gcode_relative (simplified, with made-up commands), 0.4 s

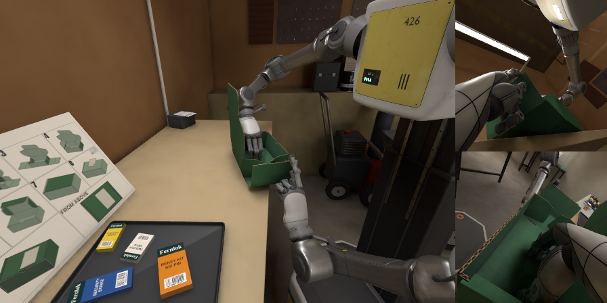R 408 -249 868, 0 1 -100, 1 100 1, 61, tips 12 12 134, 24 89 135, 6 90 135, -12 90 131. L 379 -24 859, 3 -100 -7, 0 7 -100, 0, tips 31 -105 100, 28 -156 103, 6 -37 82, -11 -34 77. Camera 636 527 1263, -14 -89 -43, -98 17 -4

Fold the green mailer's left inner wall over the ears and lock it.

T1 G91 G1 X0.0 Y0.0 Z0.0 A0.0 B0.0 C0.0 S59.2
T1 M100 (index) 1.1 -0.1 1.0
T2 G91 G1 X-1.5 Y-4.0 Z0.2 A-4.4 B-0.1 C0.0 S0.0
